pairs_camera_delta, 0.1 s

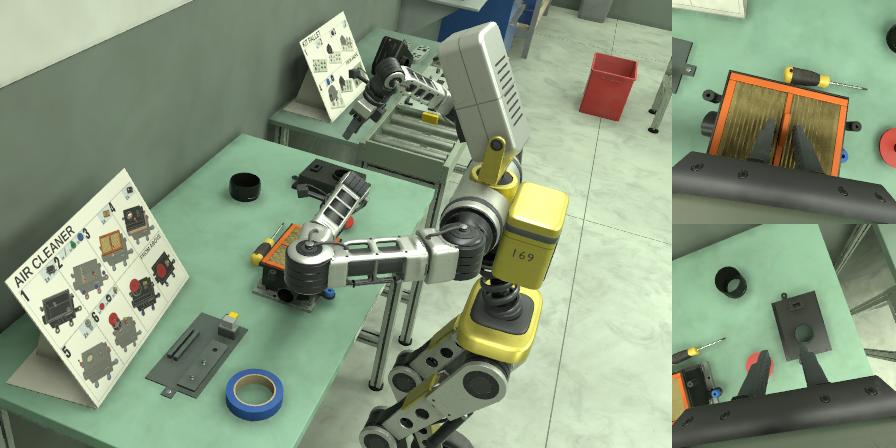R 42 -250 1900, -45 62 64, 45 -46 76, 39. L -74 48 1653, -53 60 61, 37 -49 79, 26. Base. Camera 1075, 11 -82 -56

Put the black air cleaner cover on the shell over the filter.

R: position x=-1 y=+2 z=+6 rotation rx=+0.4 ry=-3.4 rz=-2.9 grip=+10 | L: position x=+5 y=-7 z=-10 rotation rx=+0.0 ry=-0.1 rz=+0.0 | base forward=+0 left=+0 turn_left=+0.0
